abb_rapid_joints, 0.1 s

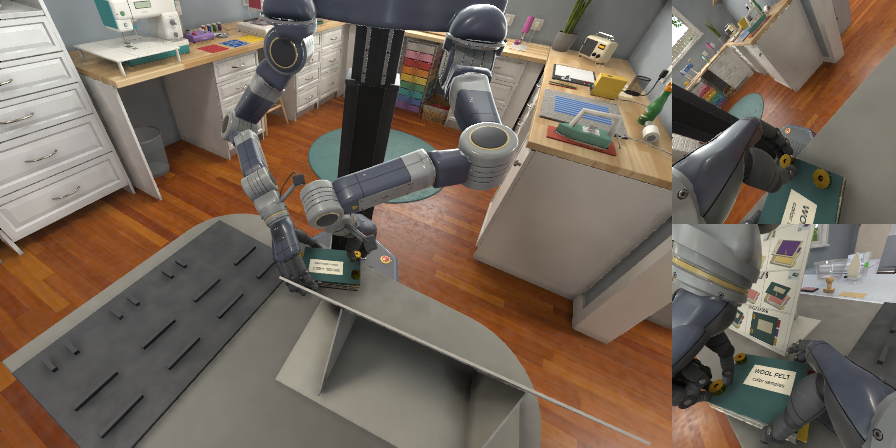R joints 92 33 -117 104 56 -34 23, 431 -70 25, 0 70 -72, 100 7 7, 96, tips 13 -15 121, 21 116 118, 2 93 125, -12 117 116, -28 114 95. L joints -3 77 -102 62 101 -106 -152, 392 23 43, 0 0 -100, 77 -63 0, 14, tips 16 -32 124, 24 -60 125, 6 -62 125, -10 -43 56, -22 -42 51. Torso joints 523. Base. Camera 883 -3 597, -73 -5 -69, -14 99 7
T_ROB_R: MoveAbsJ [91.9,33.2,-116.9,103.5,55.8,-33.7,23.1], vmax, fine, tool0;
T_ROB_R: g_MoveTo 96.0;
T_ROB_R: Set_thumb [13.2,-15.0,120.9];
T_ROB_R: Set_index [20.9,115.8,118.2];
T_ROB_R: Set_middle [2.1,92.7,124.9];
T_ROB_R: Set_ring [-12.4,116.7,115.8];
T_ROB_R: Set_little [-28.2,113.8,95.4];
T_ROB_L: MoveAbsJ [-3.2,76.8,-101.9,61.6,100.6,-106.4,-152.2], vmax, fine, tool0;
T_ROB_L: g_MoveTo 14.4;
T_ROB_L: Set_thumb [15.7,-31.6,124.2];
T_ROB_L: Set_index [23.8,-59.9,125.0];
T_ROB_L: Set_middle [6.4,-62.2,125.0];
T_ROB_L: Set_ring [-10.4,-43.2,55.6];
T_ROB_L: Set_little [-21.8,-41.6,50.8];
Set_torso [523.2];
Set_base [0.0,0.0,0.0];

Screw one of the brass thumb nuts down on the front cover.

T_ROB_R: MoveAbsJ [92.0,33.1,-117.1,103.5,55.6,-33.4,23.1], vmax, fine, tool0;
T_ROB_R: g_MoveTo 89.2;
T_ROB_R: Set_thumb [12.5,-11.7,121.8];
T_ROB_R: Set_index [20.9,116.1,118.9];
T_ROB_R: Set_middle [2.5,90.8,125.0];
T_ROB_R: Set_ring [-12.3,116.6,115.8];
T_ROB_R: Set_little [-28.2,113.8,95.6];
T_ROB_L: MoveAbsJ [-2.1,76.3,-100.7,61.2,101.8,-106.2,-148.6], vmax, fine, tool0;
T_ROB_L: g_MoveTo 16.3;
T_ROB_L: Set_thumb [15.7,-30.1,124.2];
T_ROB_L: Set_index [23.8,-61.4,125.0];
T_ROB_L: Set_middle [6.4,-63.7,125.0];
T_ROB_L: Set_ring [-10.2,-42.7,55.8];
T_ROB_L: Set_little [-21.3,-41.2,51.0];
Set_base [0.1,-0.2,0.0];
